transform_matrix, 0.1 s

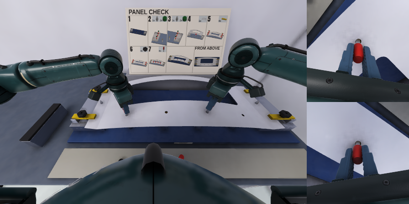R 395 -237 181, 1 1 -100, -71 71 0, 16. L 400 121 151, 0 0 -100, 85 53 0, 17. Base. Head 0 46. Camera 110 0 494, 70 0 -72, 0 -100 0
right matrix: -0.707 -0.707 0.006 0.395 -0.707 0.707 0.009 -0.237 -0.010 0.002 -1.000 0.181; gripper: 0.016
left matrix: -0.532 0.847 -0.001 0.400 0.847 0.532 -0.002 0.121 -0.001 -0.002 -1.000 0.151; gripper: 0.017
base: 0.000 0.000 0.000
head: 0.000 0.798

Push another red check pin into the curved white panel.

right matrix: -0.707 -0.707 0.007 0.395 -0.707 0.707 0.010 -0.237 -0.012 0.002 -1.000 0.175; gripper: 0.000
left matrix: -0.532 0.847 -0.001 0.400 0.847 0.532 -0.002 0.121 -0.002 -0.002 -1.000 0.146; gripper: 0.000
